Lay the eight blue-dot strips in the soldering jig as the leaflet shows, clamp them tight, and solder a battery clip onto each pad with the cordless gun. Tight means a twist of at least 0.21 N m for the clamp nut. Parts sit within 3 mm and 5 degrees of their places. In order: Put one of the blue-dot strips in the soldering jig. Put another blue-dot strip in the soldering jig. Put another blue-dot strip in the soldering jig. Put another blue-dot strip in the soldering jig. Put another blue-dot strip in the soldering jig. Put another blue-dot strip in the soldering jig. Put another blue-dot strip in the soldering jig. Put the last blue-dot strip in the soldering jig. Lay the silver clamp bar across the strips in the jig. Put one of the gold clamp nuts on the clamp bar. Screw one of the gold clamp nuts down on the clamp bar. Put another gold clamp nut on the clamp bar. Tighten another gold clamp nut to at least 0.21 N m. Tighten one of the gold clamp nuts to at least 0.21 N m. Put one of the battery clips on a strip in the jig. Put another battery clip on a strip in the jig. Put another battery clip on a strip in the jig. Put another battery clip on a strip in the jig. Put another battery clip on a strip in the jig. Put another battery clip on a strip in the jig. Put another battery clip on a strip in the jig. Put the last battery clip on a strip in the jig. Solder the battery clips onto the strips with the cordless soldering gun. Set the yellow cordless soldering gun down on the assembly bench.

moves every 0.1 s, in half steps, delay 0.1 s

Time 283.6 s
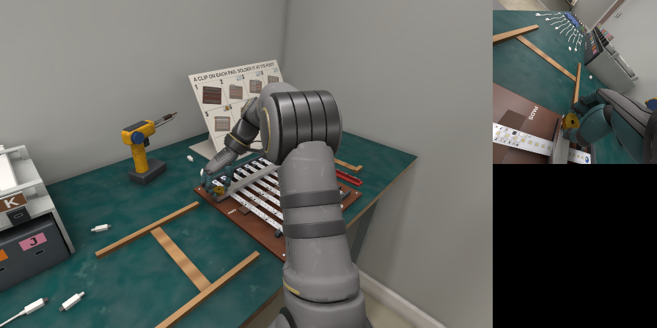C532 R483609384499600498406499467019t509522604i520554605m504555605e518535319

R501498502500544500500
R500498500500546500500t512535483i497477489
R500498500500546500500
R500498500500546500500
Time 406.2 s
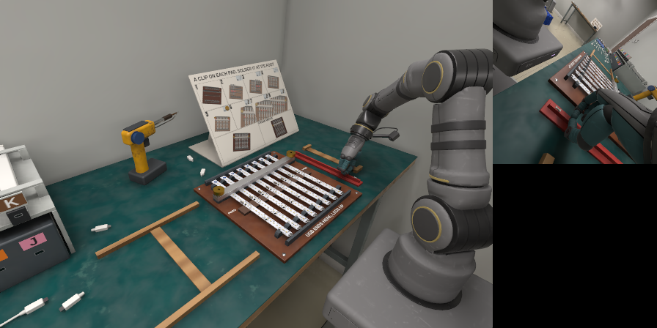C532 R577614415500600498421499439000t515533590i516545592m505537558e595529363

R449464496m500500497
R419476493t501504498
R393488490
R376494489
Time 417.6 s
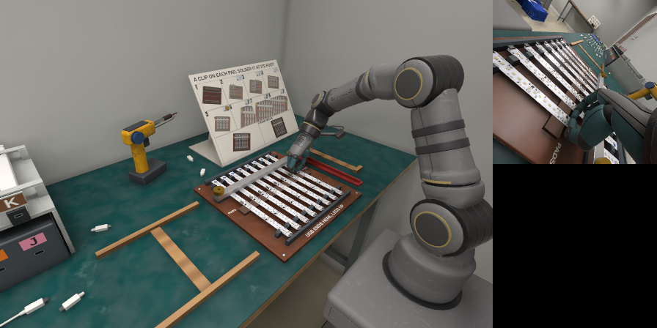C532 R539616416500600498421499439000t515532590i516545591m506537554e584533367

Rt500497500i500504500
Rt500499500
Rt500499500i499503500m500499503
Rm500500505
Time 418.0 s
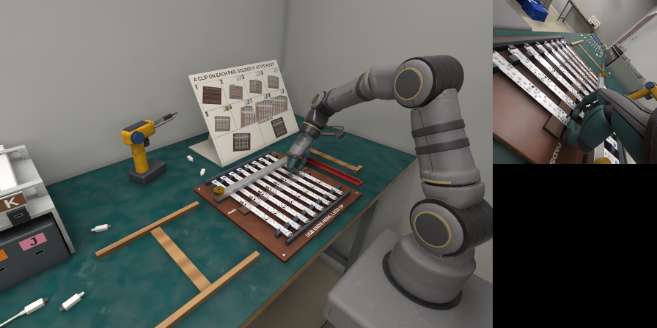C532 R539616416500600498421499439002t515529590i516549591m506537554e584533367

R500498500
R500492500m500500505
R500484500
R500468500m500500503
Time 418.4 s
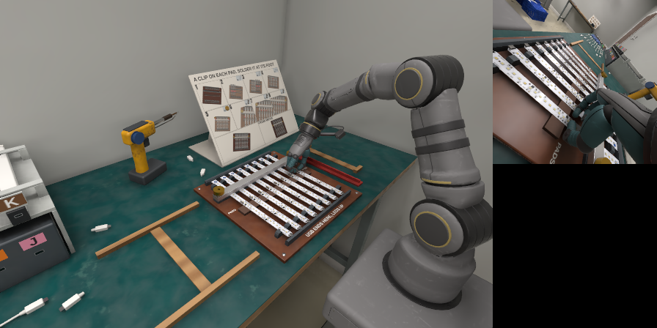C532 R539615416500600498421499439002t515529590i515550591m506537560e584532367

R503454503
R512446511
R525444522
R537458533
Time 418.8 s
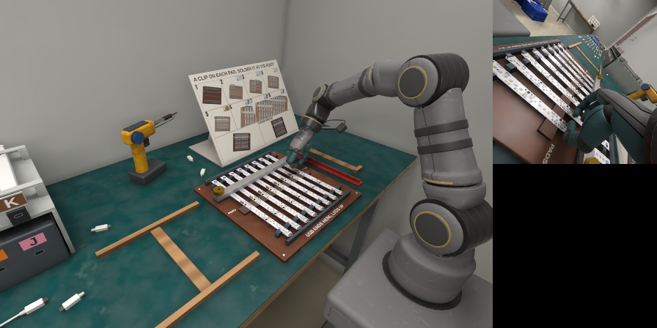C532 R540609417500600498421499439003t515528590i515551591m506537562e585531365

R544476537
R540492536
R531500528
R520502519
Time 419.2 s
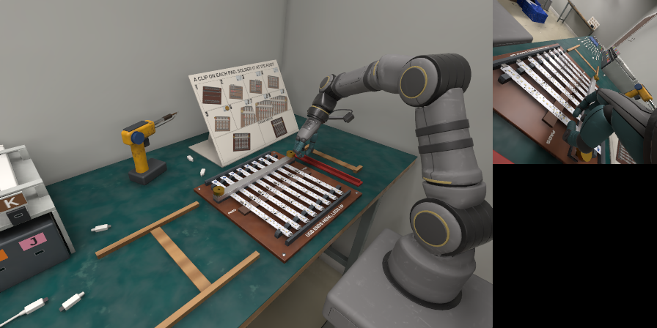C532 R546605422500600498421499439003t515528590i515551591m506537562e586532368

hold
hold
hold
hold
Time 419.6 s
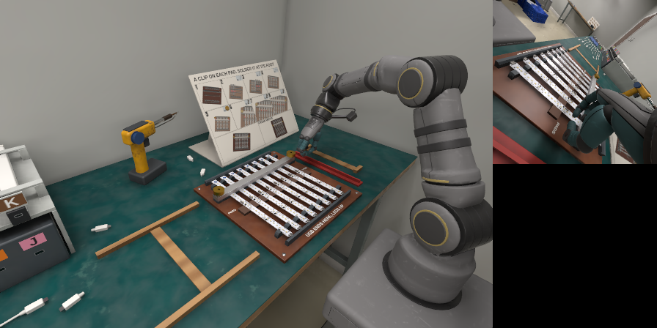C532 R548605424500600498421499439003t515528590i515551591m506537562e587533369

R483502491
R461504480
R433508464
R410510451
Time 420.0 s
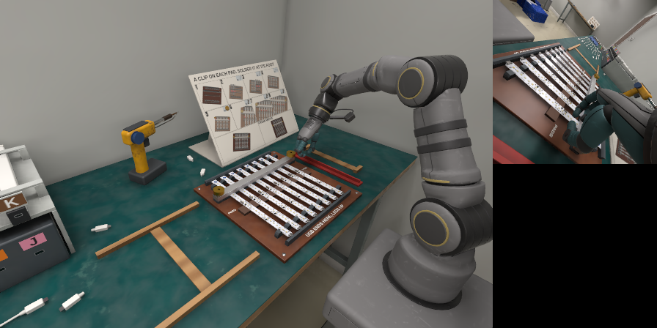C532 R543606422500600498421499439003t515528590i515551591m506537562e586532368

R394512444
R384512440
R387512442
R394512446
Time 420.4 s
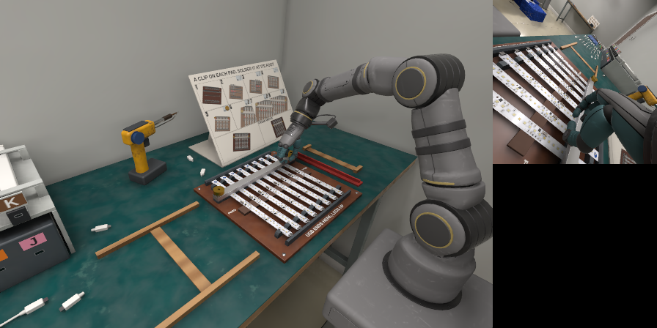C532 R527608413500600498421499439003t515528590i515551591m506537562e582532365

R415510454
R435506465
R462504478
R480500489
